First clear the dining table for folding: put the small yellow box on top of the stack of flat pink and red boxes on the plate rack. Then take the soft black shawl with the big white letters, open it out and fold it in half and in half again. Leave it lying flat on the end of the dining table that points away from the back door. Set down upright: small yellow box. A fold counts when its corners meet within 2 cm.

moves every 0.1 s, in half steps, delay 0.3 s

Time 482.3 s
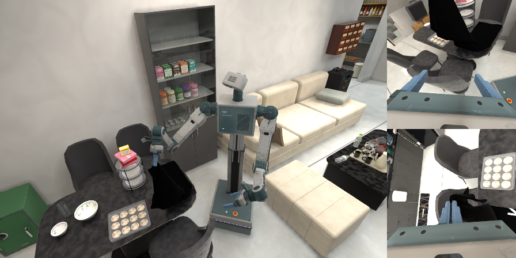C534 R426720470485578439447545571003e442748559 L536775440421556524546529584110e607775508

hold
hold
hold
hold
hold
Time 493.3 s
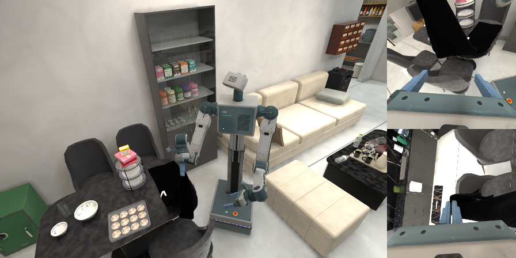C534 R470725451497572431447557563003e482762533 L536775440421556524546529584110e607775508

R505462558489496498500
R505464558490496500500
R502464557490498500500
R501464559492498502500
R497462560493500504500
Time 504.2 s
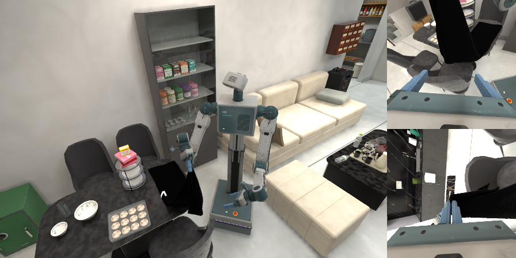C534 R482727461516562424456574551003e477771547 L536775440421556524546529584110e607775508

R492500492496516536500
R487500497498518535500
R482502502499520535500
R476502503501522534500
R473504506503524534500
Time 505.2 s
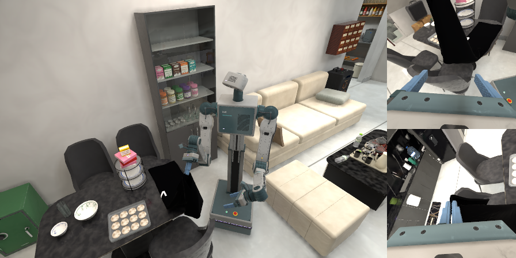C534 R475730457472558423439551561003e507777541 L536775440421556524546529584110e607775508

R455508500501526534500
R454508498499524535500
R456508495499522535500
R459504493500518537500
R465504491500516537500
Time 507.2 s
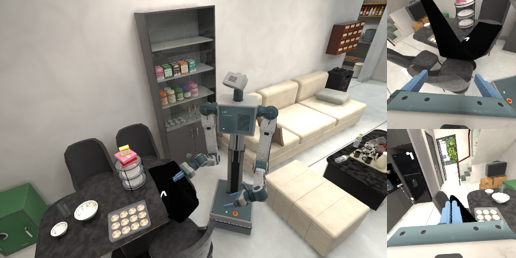C534 R454735453418517445445509583003e524783549 L536775440421556524546529584110e607775508

hold
hold
hold
hold
hold
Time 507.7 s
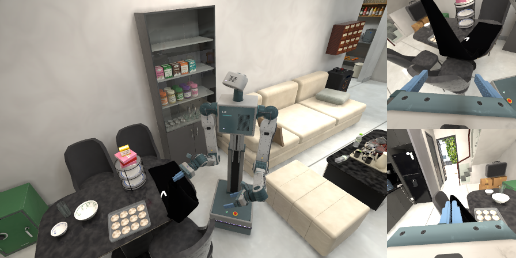C534 R454735453418517445445508583003e524783550 L536775440421556524546529584110e607775508

hold
hold
hold
hold
hold
hold
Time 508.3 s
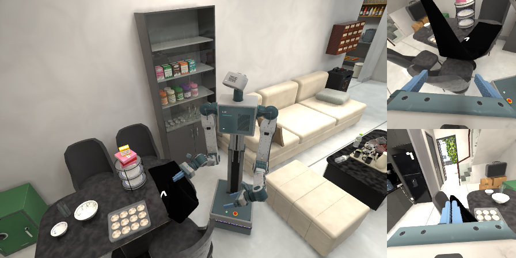C534 R454735453418517445445508583003e524783550 L536775440421556524546529584110e607775508

hold
hold
hold
hold
hold
hold
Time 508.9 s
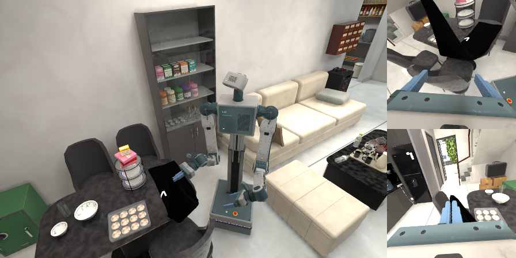C534 R454735453418517445445508583003e524783550 L536775440421556524546529584110e607775508

hold
hold
hold
hold
hold
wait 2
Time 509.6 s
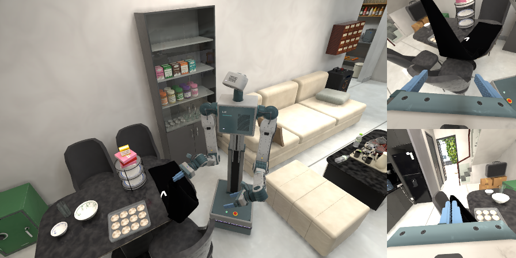C534 R454735453418517445445508583003e524783550 L536775440421556524546529584110e607775508

hold
hold
R493496504497498486500
R484496503494496473500
R480494502491494461500
R484496501493490459500
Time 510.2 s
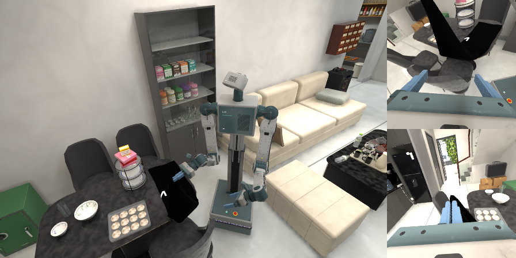C534 R454735453418517445445508583003e524783550 L536775440421556524546529584110e607775508

R492494500495488458500
R498490500495486458500
R504486501495486458500
R509486502497486458500
R513486501497486460500
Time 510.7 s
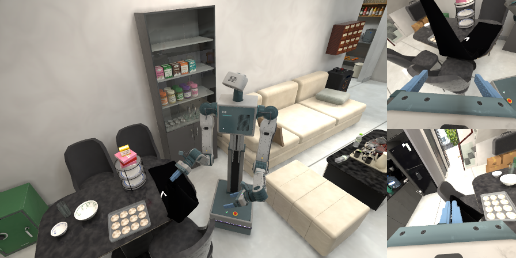C534 R451735453430536439446528579003e512781546 L536775440421556524546529584110e607775508

R515484503497486460500
R515484505497488458500
R513484505496492456500
R510486506496496456500
R507490505494500456500
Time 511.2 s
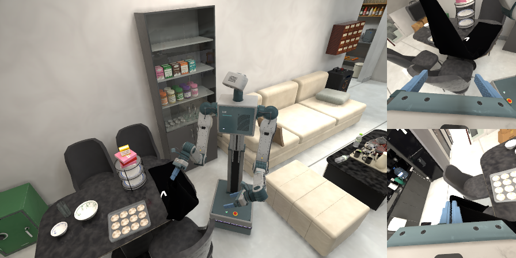C534 R453733453450553432450546573003e496776543 L536775440421556524546529584110e607775508

R505492503495504458500
R502492502493508459500
R502492500493512459500
R500494500493514459500
R498494498493516459500
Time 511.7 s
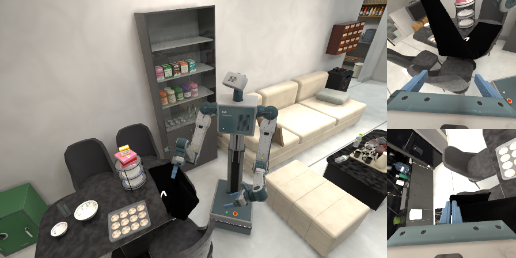C534 R454731453470564430467562571003e482770542 L536775440421556524546529584110e607775508

R496494499493518461500
R496494499493518461500
R496494501494520462500
R496494501494522462500
R498494500494522462500
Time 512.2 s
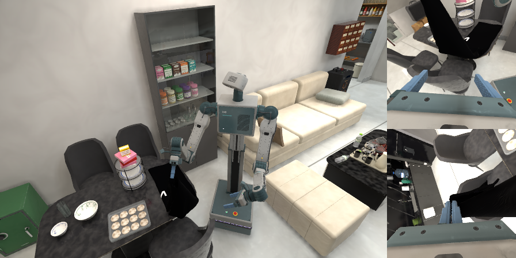C534 R453730453483568429496571570003e473766543 L536775440421556524546529584110e607775508

R498494500494524462500
R498494500496524462500
R498494500496524464500
R498494500496524464500
R500496502496526464500
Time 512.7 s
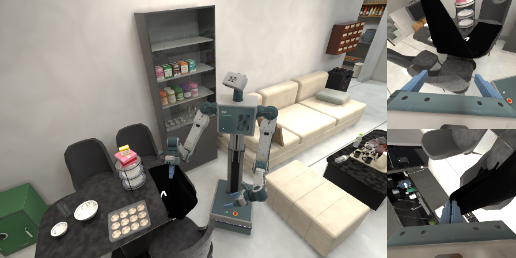C534 R452730452491569428528571565003e467764545 L536775440421556524546529584110e607775508

R500494502496526464500
R502494502497526466500
R502492502495526466500
R503494503495528466500
R503494503497528466500
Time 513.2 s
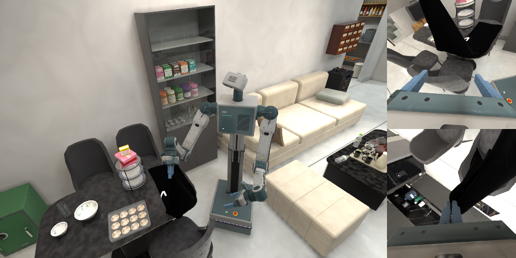C534 R452730452496570428555562557003e464762546 L536775440421556524546529584110e607775508

R505494503497528466500
R505492503497528466500
R507492503497528466500
R505494503497526468500
R505494503499518476500
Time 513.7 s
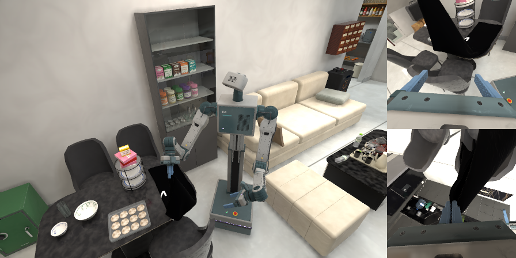C534 R451729452499568427581544540003e462762548 L536775440421556524546529584110e607775508

hold
hold
hold
hold
hold
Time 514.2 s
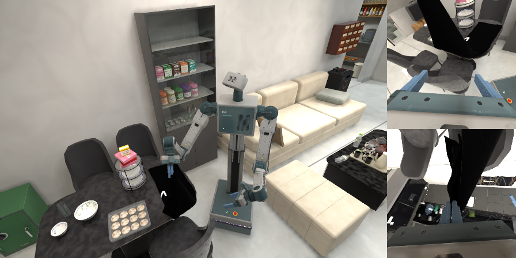C534 R452729452501568426592529527003e461762549 L536775440421556524546529584110e607775508

R504496501
R506494501
hold
hold
hold
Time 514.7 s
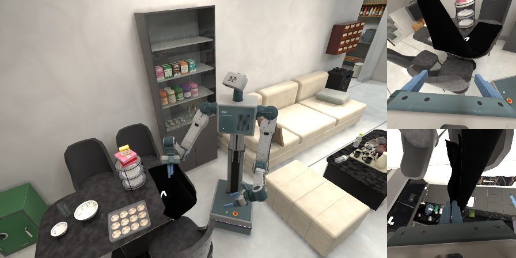C534 R452729452501568426592528527003e461762549 L536775440421556524546529584110e607775508

hold
hold
hold
hold
hold
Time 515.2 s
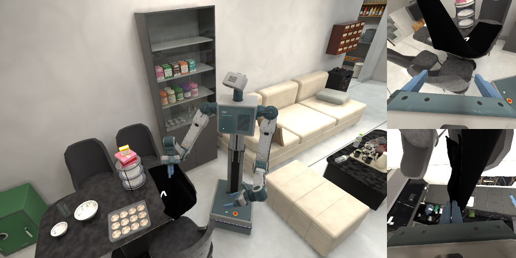C534 R452729452501568426592528527003e462762548 L536775440421556524546529584110e607775508

hold
hold
hold
hold
hold
hold
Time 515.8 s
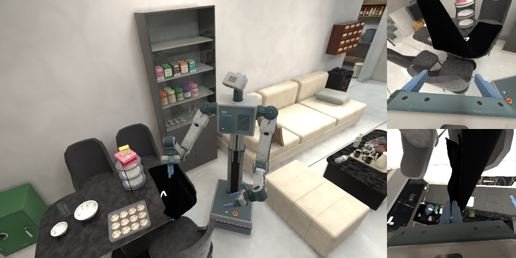C534 R452729452501568426592528527003e462762548 L536775440421556524546529584110e607775508

hold
hold
hold
hold
hold
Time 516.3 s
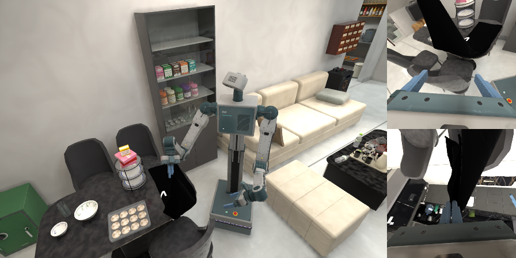C534 R452729452501568426592528527003e462762548 L536775440421556524546529584110e607775508

hold
hold
hold
hold
hold
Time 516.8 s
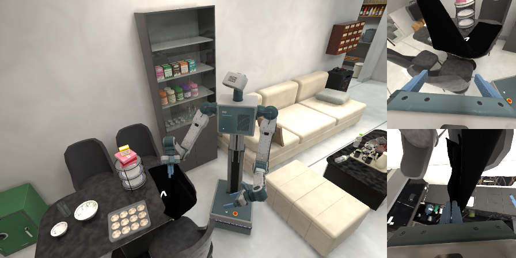C534 R452729452501568426592528527003e462762548 L536775440421556524546529584110e607775508

hold
hold
hold
R500478518496500499500
R499462533493502497500
R498448546491502498500
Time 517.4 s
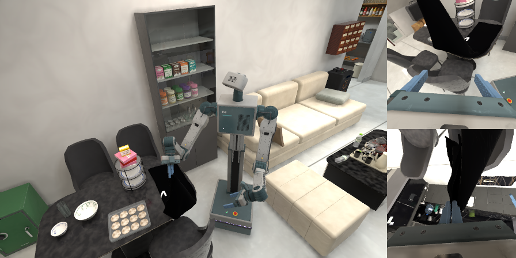C534 R452729452501568426592528527003e462762548 L536775440421556524546529584110e607775508

R498444548491500498500
R499444549
R498444548494500499500
R500446547494500501500
R498448548495500503500
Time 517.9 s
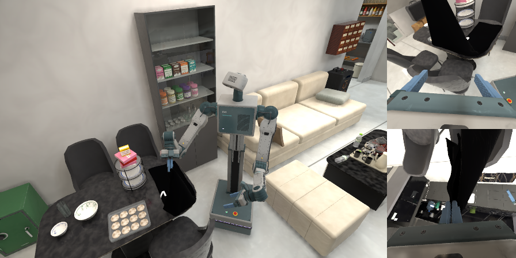C534 R451721459501564423592529526003e456760553 L536775440421556524546529584110e607775508

R497448550495500505500
R495448550495500505500
R495446550495500507500
R495448550497500507500
R497448552498500509500
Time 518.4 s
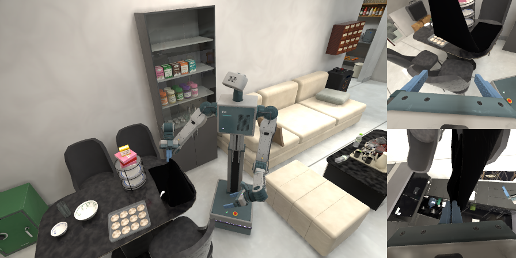C534 R450710469500561421592532524003e445753560 L536775440421556524546529584110e607775508

R499454549498500509500
R499466535
hold
hold
hold
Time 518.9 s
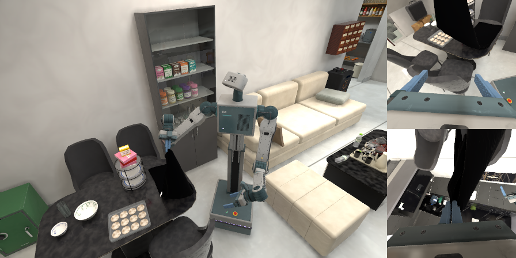C534 R448700480497559420589538524003e435745567 L536775440421556524546529584110e607775508

R504496501
hold
hold
hold
hold
